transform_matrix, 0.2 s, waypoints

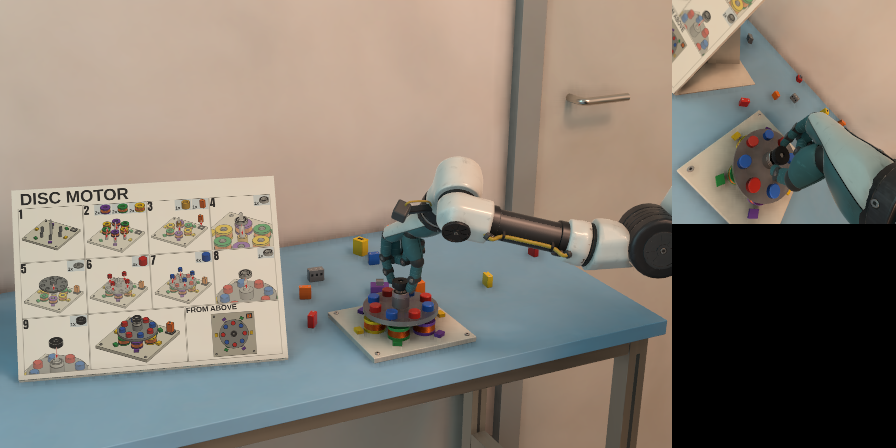R 614 -288 91, 2 -1 -100, 63 -78 2, 19, tips 15 24 124, 16 71 126, 7 45 69, -10 42 61, -21 41 56. Base. Camera 699 1291 781, 1 -94 -35, -100 -1 -1
matrix: 0.775 0.632 0.020 0.614 0.632 -0.775 -0.008 -0.288 0.010 0.019 -1.000 0.091; gripper: 0.019; thumb: 0.015 0.024 0.124; index: 0.016 0.071 0.126; middle: 0.007 0.045 0.069; ring: -0.010 0.042 0.061; little: -0.021 0.041 0.056
base: 0.000 0.000 0.000

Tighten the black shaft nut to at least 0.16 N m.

matrix: 0.775 0.631 0.019 0.614 0.631 -0.775 -0.008 -0.288 0.009 0.018 -1.000 0.091; gripper: 0.012; thumb: -0.003 0.030 0.124; index: 0.032 0.065 0.126; middle: 0.007 0.045 0.068; little: -0.022 0.041 0.055
